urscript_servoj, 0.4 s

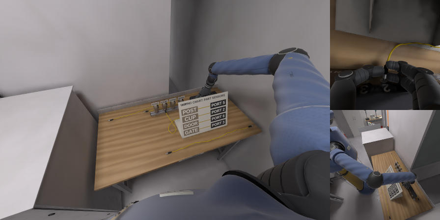R joints 89 50 -122 68 -58 26 12, 808 -553 56, -8 24 -97, -15 96 25, 4, tips 0 -13 158, 15 12 162, -15 15 161. Torso joints 887. Base. Head -15 48. Camera 129 -29 851, 64 -17 -75, -26 -97 0
servoj([1.5526, 0.8803, -2.1294, 1.1787, -1.0205, 0.4527, 0.2031])
rq_move(249)
set_thumb([0.000, -0.013, 0.158])
set_index([0.015, 0.012, 0.162])
set_middle([-0.015, 0.015, 0.161])
set_torso([0.887])
set_base([0.000, 0.000, 0.0000])
set_head([-0.2617, 0.8388])

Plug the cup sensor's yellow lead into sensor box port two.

servoj([1.5551, 0.8871, -2.1256, 1.1876, -1.0231, 0.4489, 0.2047])
rq_move(255)
set_thumb([0.000, -0.005, 0.153])
set_index([0.015, 0.006, 0.157])
set_middle([-0.015, 0.004, 0.156])
set_base([0.001, 0.000, 0.0025])
